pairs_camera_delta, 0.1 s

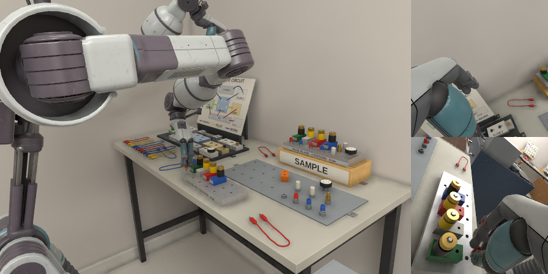R -78 97 1230, 1 98 22, 19 21 -96, 2, tips 21 46 153, 34 69 155, 8 68 154. L 53 -348 1306, 7 96 29, -78 23 -58, 119, tips 22 14 152, 30 -130 154, 6 -130 154. Camera 1372, -7 -96 -29

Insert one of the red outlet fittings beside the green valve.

R: position x=+2 y=+4 z=+4 rotation rx=-0.2 ry=+0.9 rz=-2.9 grip=-2 thumb thumb_x=+0 thumb_y=+6 thumb_z=-2 index index_x=-1 index_y=-3 index_z=-1 middle middle_x=+1 middle_y=-2 middle_z=-1 | L: position x=+0 y=+0 z=+0
